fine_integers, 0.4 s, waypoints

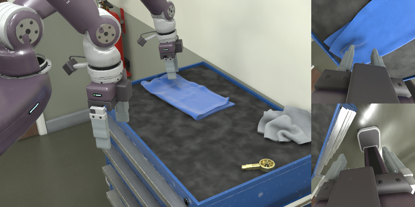R 344 64 225, 0 0 -100, 0 -100 0, 94. L 305 661 74, 10 5 -99, 12 -99 -3, 44. Camera 685 -619 708, -29 82 -49, 95 30 -6
34440,6394,22504,31393,-1,-29,9400,30453,66112,7371,-30928,-1854,-1560,4401

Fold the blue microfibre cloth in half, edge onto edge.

34439,6407,22505,31383,7,-26,9400,32170,59980,6378,-30768,5739,-558,4401
